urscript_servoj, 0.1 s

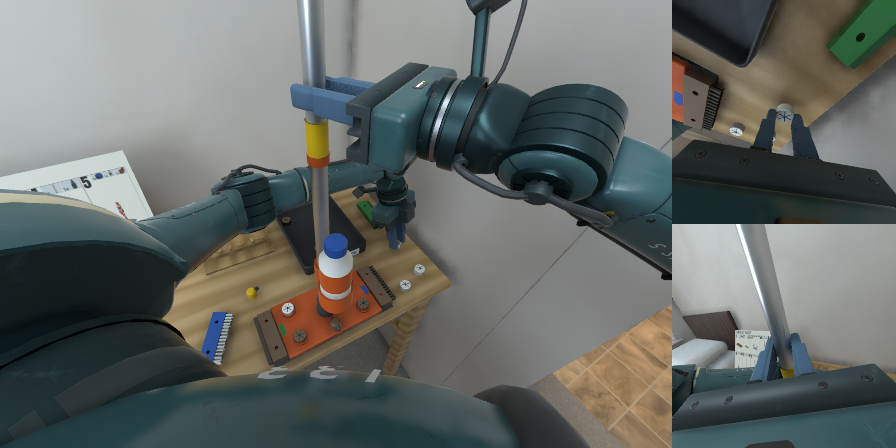R joints 77 11 -68 115 -121 27 -155, 331 211 458, 4 100 -3, 100 -4 0, 21. L joints 60 24 -64 58 76 -81 106, 564 150 40, -5 -27 -96, 98 -20 0, 22. Torso joints 357. Base. Head 32 46. Camera 98 42 566, 59 37 -72, 52 -85 0
servoj([1.3455, 0.2003, -1.1849, 2.0033, -2.1193, 0.4799, -2.7005]) # right
rq_move(207) # right
servoj([1.0473, 0.4152, -1.1256, 1.0158, 1.3226, -1.4075, 1.8529]) # left
rq_move(203) # left
set_torso([0.357])
set_base([0.000, 0.000, 0.0000])
set_head([0.5506, 0.7985])

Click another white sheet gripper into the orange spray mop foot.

servoj([1.3431, 0.1995, -1.1871, 2.0020, -2.1224, 0.4812, -2.7008]) # right
rq_move(255) # right
servoj([1.0340, 0.5270, -1.1215, 1.2267, 1.3601, -1.5031, 1.7410]) # left
rq_move(255) # left
set_base([0.000, 0.000, 0.0001])
